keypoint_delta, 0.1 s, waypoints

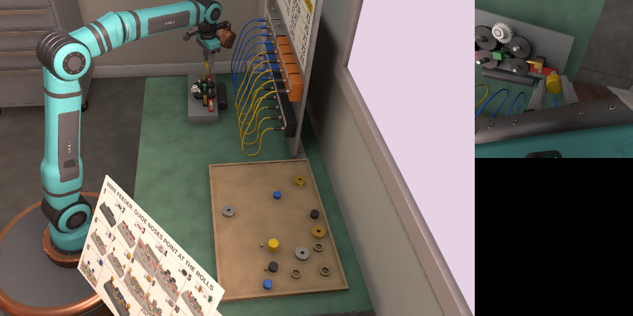R -97 912 1432, 0 100 0, -53 0 85, 29. Base. Camera 1018, 1 71 70, 100 -2 0

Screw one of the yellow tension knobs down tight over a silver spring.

R499499500476501519527501477 B500500500
